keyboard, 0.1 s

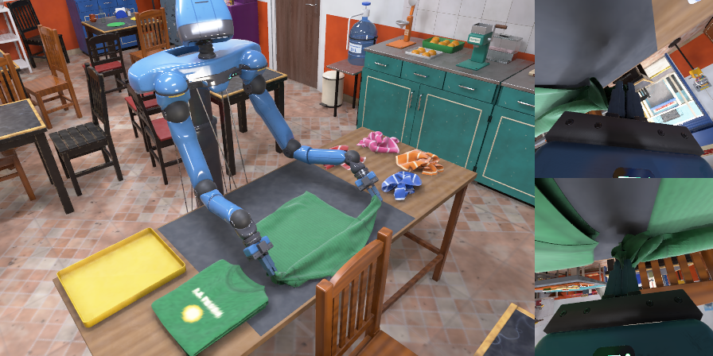R -20 1105 1031, 50 70 -51, 72 0 70, 5. L 461 1104 1443, 48 60 -64, 82 -57 8, 7. Base. Camera 1981, -2 56 83, 100 3 0

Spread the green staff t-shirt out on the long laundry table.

R> a3 f3 w2 i1 j1 x1 L> a2 f2 w3 i1 j1
